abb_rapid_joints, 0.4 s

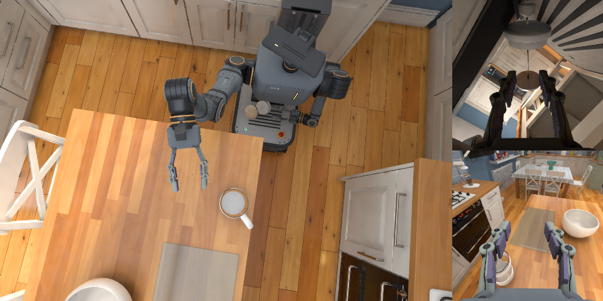R joints 120 12 51 23 -99 -9, 594 -269 1337, 93 24 -26, 25 -97 0, 58. L joints -44 8 84 83 -86 78, 42 46 361, -14 -96 -24, 79 3 -61, 39. Torso joints 390. Camera 625 -173 2062, -17 -3 -98, -16 99 0
T_ROB_R: MoveAbsJ [120.1,11.9,51.4,22.6,-99.1,-9.5], vmax, fine, tool0;
T_ROB_R: g_MoveTo 58.1;
T_ROB_L: MoveAbsJ [-43.9,7.8,84.3,82.7,-85.6,78.4], vmax, fine, tool0;
T_ROB_L: g_MoveTo 38.8;
Set_torso [390.4];

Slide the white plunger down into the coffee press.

T_ROB_R: MoveAbsJ [120.1,11.9,51.5,22.6,-99.1,-9.5], vmax, fine, tool0;
T_ROB_L: MoveAbsJ [-43.2,2.5,82.4,77.5,-84.9,77.5], vmax, fine, tool0;
T_ROB_L: g_MoveTo 29.9;
